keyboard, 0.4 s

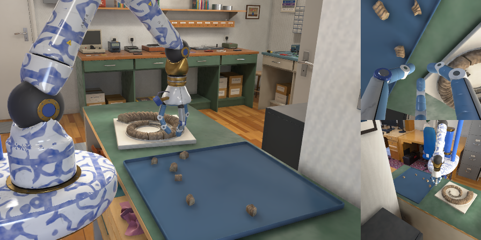R -8 362 980, 0 100 1, -38 -1 92, 28, tips 0 -22 147, 19 11 147, -19 11 147. Base. Camera 441, 1 32 95, 100 -2 0

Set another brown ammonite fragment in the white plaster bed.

> d23 f24 s41 q7
